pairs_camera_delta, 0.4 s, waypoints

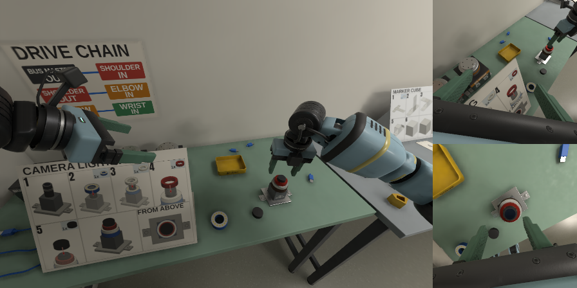R 221 90 533, -1 73 68, 99 9 -9, 63. L -181 -5 355, 49 13 86, 69 54 -48, 110. Base. Camera 546, 0 -80 -60

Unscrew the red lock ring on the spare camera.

R: position x=+12 y=+26 z=+32 rotation rx=-6.2 ry=+4.1 rz=+2.8 | L: position x=+0 y=+0 z=+0
